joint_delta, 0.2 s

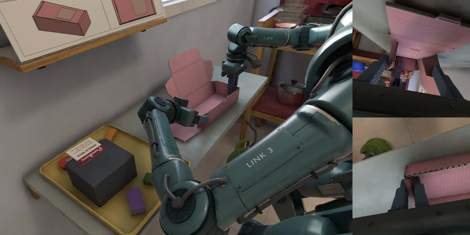R joints 62 32 -69 104 -112 101 -116, 432 -113 40, 0 0 -100, -4 100 0, 12. L joints 35 49 -47 99 110 -58 113, 446 113 45, 5 -86 -50, 100 5 0, 88. Torso joints 327. Base. Camera 68 621 475, 54 -61 -58, -76 -65 -2

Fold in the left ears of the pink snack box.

R500500500500500500500499 L499501500503500501500499
